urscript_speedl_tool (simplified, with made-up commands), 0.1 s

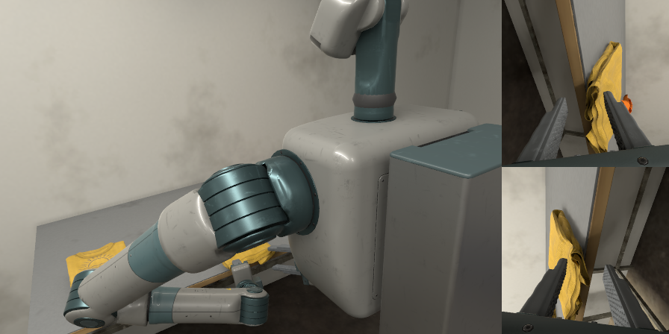R 26 656 939, -68 33 65, 16 94 -30, 52. L -87 657 877, -18 33 93, -16 -94 30, 52. Base. Camera 665, -3 34 94, 100 8 0

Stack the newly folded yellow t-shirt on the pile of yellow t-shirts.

right: speedl(in_tool([-0.008, -0.016, 0.056, 0.01, 0.06, -0.01]), a=5)
right: rq_move(151)
left: speedl(in_tool([0.006, 0.017, 0.053, 0.00, 0.00, 0.00]), a=5)
left: rq_move(150)
set_base([0.000, 0.000, 0.00])
